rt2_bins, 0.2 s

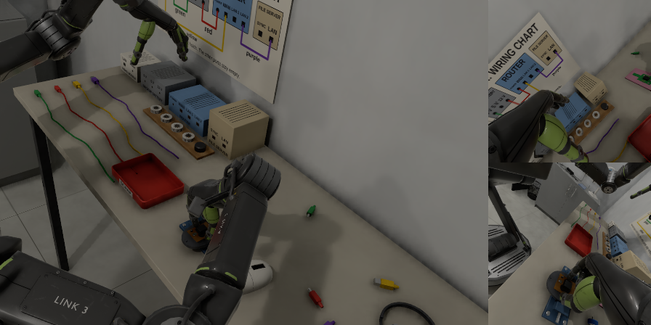R 443 -145 44, 0 0 -100, -21 98 0, 14, tips 15 26 125, 15 68 125, 6 43 74, -10 41 66, -21 39 60. L 483 216 239, 0 0 -100, -100 0 0, 96, tips 15 12 123, 21 -106 124, 4 -106 125, -13 -107 122, -28 -104 102. Base. Camera 153 -697 685, 44 67 -60, 87 -47 12

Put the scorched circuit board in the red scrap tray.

0 128 129 129 128 128 128 244 128 133 128 129 119 128 128 128 128 128 128 128 128 128 128 128 128 128 128 128 128 0 128 128 128 128 128 128 128 128 128 128 128 128 128 128 128 128 128 128
